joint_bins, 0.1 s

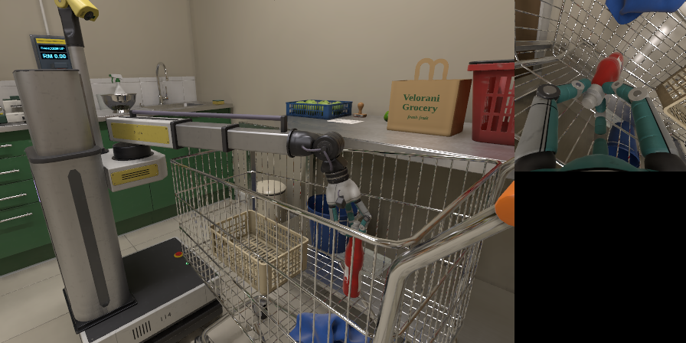R joints 70 186 186 0 -71 -162, 350 -840 702, 11 -30 -95, -2 95 -31, 21, tips 0 -24 145, 10 6 145, -17 11 146. Torso joints 455. Camera -302 -1211 1112, 61 73 -31, 76 -65 -3

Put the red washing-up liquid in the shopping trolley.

128 128 128 128 128 128 32 128 128 128 128 128 128 128 128 128 126
